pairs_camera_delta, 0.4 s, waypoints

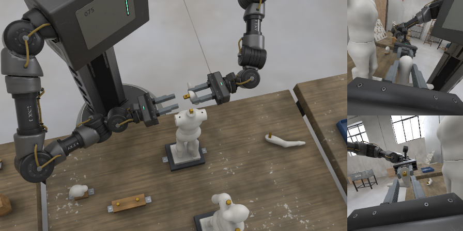R 0 -50 1067, 95 -31 3, 29 85 -45, 32. L 70 -70 1074, -95 30 -4, -29 -85 45, 33. Base. Camera 1149, 2 -46 -89

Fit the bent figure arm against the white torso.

R: position x=-44 y=+104 z=-21 rotation rx=-5.8 ry=-19.9 rz=+9.6 grip=+2 | L: position x=+46 y=+39 z=-89 rotation rx=-1.1 ry=-3.4 rz=+3.8 grip=-11 | base forward=+0 left=+0 turn_left=+0.0
